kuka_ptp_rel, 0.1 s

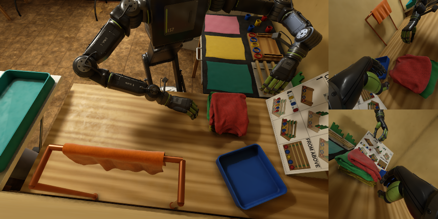R joints 63 55 -95 113 -12 -9 79, 462 -65 105, 32 44 -84, 50 68 54, 20, tips 15 30 124, 21 64 125, 4 64 125, -13 65 122, -28 67 109. L joints 75 63 -67 94 110 -60 -36, 517 249 242, 8 -15 -98, -50 85 -17, 26, tips 15 -26 124, 21 -67 125, 4 -67 126, -13 -68 122, -28 -70 110. Torso joints 444. Base. Camera 801 -332 812, -49 18 -86, 34 94 0

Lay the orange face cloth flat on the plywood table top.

R: PTP_REL {A1 3.16, A2 1.30, A3 -2.28, A4 2.77, A5 2.64, A6 -3.10, A7 -0.47}
R: GRIP(28.5)
R: SET_thumb({thumb_x 0.0, thumb_y -1.4, thumb_z 0.0})
R: SET_index({index_x 0.0, index_y 1.1, index_z 0.0})
R: SET_middle({middle_x 0.0, middle_y 1.1, middle_z 0.0})
R: SET_ring({ring_x 0.0, ring_y 0.9, ring_z 0.0})
L: GRIP(26.3)
